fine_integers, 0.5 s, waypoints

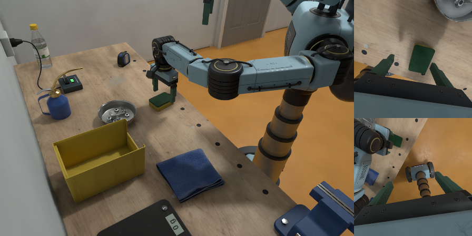R 419 48 1253, 0 0 -100, 0 -100 0, 110. L 547 165 958, -1 -1 -100, 83 -56 0, 95. Camera 330 1015 1582, 14 -75 -65, -97 -22 5
41870,4785,125320,-31414,-7,-3,11000,54720,16501,95830,27696,14746,-200,9462

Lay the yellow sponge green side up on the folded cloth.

41861,4798,125302,-31415,-3,-1,11000,55728,14703,93908,27643,14719,-149,9422
